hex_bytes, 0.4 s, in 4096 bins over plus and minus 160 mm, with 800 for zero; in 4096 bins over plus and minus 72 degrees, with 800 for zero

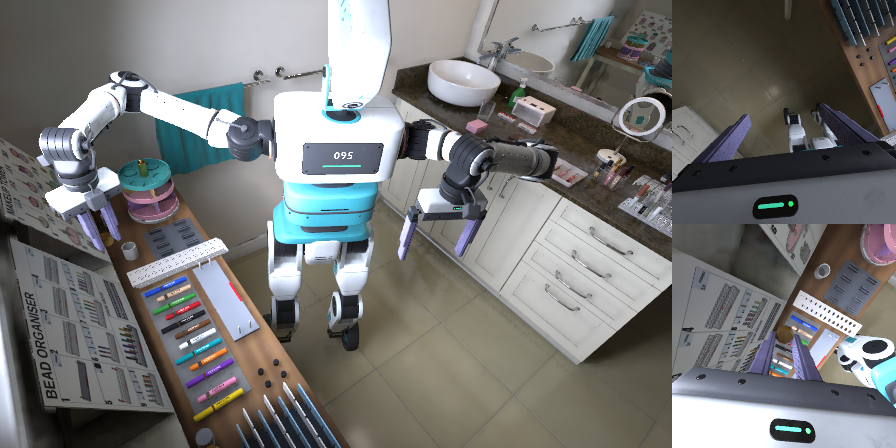R -470 690 625, 0 100 0, 55 0 83, 31. L 281 607 582, 0 100 0, -99 0 -16, 128. Base. Camera 961, 7 68 73, 99 -10 0

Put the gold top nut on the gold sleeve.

800800800800800800FFB8008008008008008000007BD8007BC
